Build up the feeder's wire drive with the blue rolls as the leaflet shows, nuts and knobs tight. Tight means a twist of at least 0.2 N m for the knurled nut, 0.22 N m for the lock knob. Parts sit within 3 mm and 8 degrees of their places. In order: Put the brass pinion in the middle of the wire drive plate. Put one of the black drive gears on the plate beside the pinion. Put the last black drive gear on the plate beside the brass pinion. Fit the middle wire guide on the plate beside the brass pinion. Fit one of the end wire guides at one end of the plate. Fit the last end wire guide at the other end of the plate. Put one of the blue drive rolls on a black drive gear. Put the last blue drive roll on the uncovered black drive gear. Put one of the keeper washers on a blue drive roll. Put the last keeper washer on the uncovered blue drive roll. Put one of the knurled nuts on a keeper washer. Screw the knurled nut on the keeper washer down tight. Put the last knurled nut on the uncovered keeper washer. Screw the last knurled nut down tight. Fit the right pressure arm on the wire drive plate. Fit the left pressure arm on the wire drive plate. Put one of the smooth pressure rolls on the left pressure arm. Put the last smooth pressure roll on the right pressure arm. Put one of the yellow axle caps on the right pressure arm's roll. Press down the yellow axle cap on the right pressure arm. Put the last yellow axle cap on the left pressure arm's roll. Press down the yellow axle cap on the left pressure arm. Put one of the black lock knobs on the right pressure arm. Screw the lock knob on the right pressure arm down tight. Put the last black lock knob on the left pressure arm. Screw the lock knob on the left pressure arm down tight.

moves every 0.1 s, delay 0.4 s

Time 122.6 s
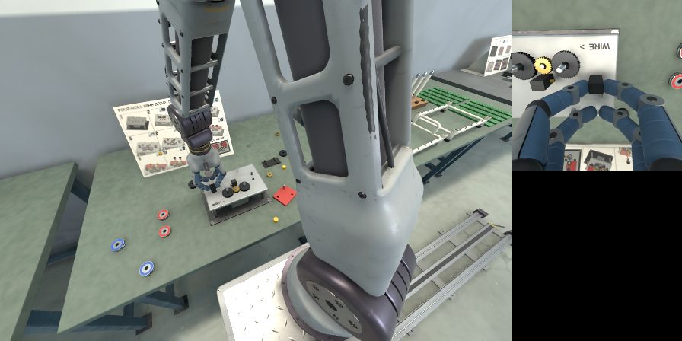C549 R462619341500600500409500458013t519485646i518514647m482510644r482492644e501480301 E476548

Rt500507498i500490497m500500501r500501500
Rt500506498i500492497m500501501r500499501
Rt500505498i500493498m500502501r500498501
Rt500504498i500494498
Rt500502499i500497499r500499500
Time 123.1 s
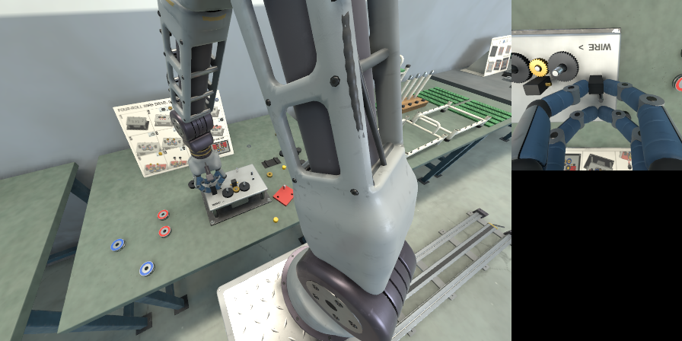C549 R462622341500600500409500458013t519485647i518514647m482509644r482494644e500482303 E476548

Rt500500501i500499500m500499500r500501500
Rt500499500i500501500m500500499r500501500
R500500500m500501500r500500499
Rt500499500i500501500r500498500
Rt500498500i500502500m500503501r500497500
Rt500495500i500506500m500507501r500492501
Rt500494500i500507500m500510502r500488502
Rt500496500m500509502r500488502
Rm500507501
Rr500495501
hold
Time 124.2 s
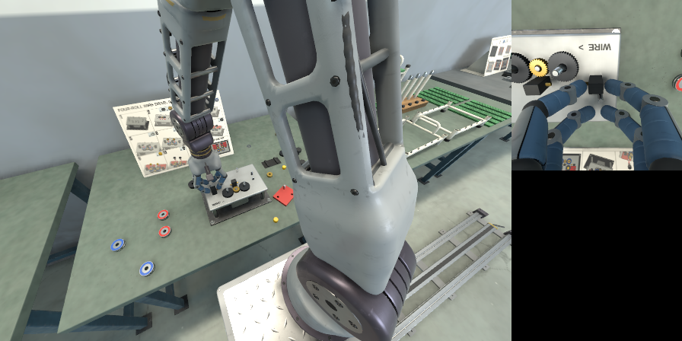C549 R462622341500600500409500458023t519480647i518519647m482514645r482488644e500482303 E476548

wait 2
R500499500
R500497500
R500493500
R500487500
R498483507500501500500
